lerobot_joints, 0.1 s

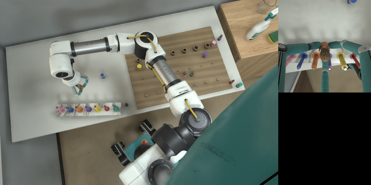R joints 82 16 -79 83 -100 97 41, 523 56 167, 0 1 -100, -91 -40 0, 16, tips 0 -15 198, 12 8 198, -11 8 198. Torso joints 385. Base. Camera 91 1 1212, 20 -16 -97, -62 -79 0
{"j1.pos": 82.1, "j2.pos": 15.9, "j3.pos": -78.8, "j4.pos": 82.5, "j5.pos": -100.0, "j6.pos": 97.1, "j7.pos": 41.2, "grip.pos": 9, "thumb_x.pos": 0.0, "thumb_y.pos": -14.7, "thumb_z.pos": 197.6, "index_x.pos": 11.7, "index_y.pos": 7.9, "index_z.pos": 198.2, "middle_x.pos": -11.5, "middle_y.pos": 8.0, "middle_z.pos": 198.4, "t1.pos": 384.8, "forward.pos": 0.0, "left.pos": 0.0, "turn_left.pos": 0.0}

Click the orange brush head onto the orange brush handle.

{"j1.pos": 83.5, "j2.pos": 10.1, "j3.pos": -78.5, "j4.pos": 82.9, "j5.pos": -99.0, "j6.pos": 99.0, "j7.pos": 47.5, "grip.pos": 22, "thumb_x.pos": 0.0, "thumb_y.pos": 14.4, "thumb_z.pos": 185.5, "index_x.pos": -26.0, "index_y.pos": -15.1, "index_z.pos": 176.2, "middle_x.pos": 25.6, "middle_y.pos": -18.9, "middle_z.pos": 175.4, "t1.pos": 384.8, "forward.pos": 0.0, "left.pos": -0.1, "turn_left.pos": 0.0}
